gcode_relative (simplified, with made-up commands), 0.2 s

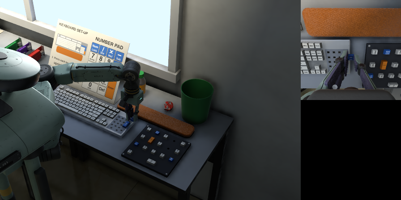R 685 3 862, 0 0 -100, 18 -98 0, 15. Base. Camera -333 -977 2169, 57 50 -65, 66 -75 1

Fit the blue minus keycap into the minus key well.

G91 G1 X0.0 Y12.9 Z-7.7 A0.0 B0.0 C0.0 S12.2
